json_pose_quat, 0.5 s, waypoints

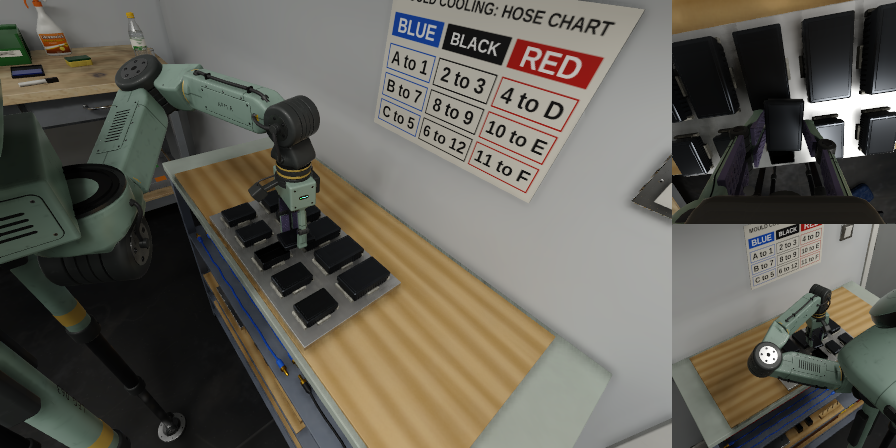R 543 -49 938, 2 0 -100, -15 -99 0, 47. Base. Camera 280 -469 1392, 51 57 -65, 78 -62 7
{"arm": {"position": [0.543, -0.049, 0.938], "rotation": [0.001, -0.997, 0.077, -0.008], "gripper": 0.047}, "base": [0.000, 0.000, 0.000]}

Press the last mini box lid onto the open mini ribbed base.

{"arm": {"position": [0.491, -0.033, 0.927], "rotation": [0.000, -1.000, 0.001, -0.002], "gripper": 0.038}}
